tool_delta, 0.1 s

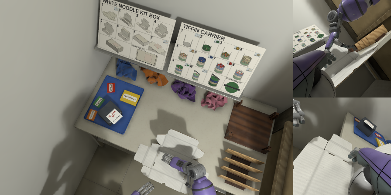R 161 1471 167, 1 100 -1, -83 1 56, 96, tips 15 -37 107, 21 130 107, 4 130 109, -13 131 105. L -20 1516 20, 49 79 38, -62 62 -48, 96, tips 15 36 107, 21 -130 107, 4 -130 108, -12 -131 104. Base. Camera 2332, 0 92 39, 100 1 0

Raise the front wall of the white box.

R500500500t500500500i500500500m500500500r500501500 L500500500t500500500i500499499m500500500r500499500 B500500500
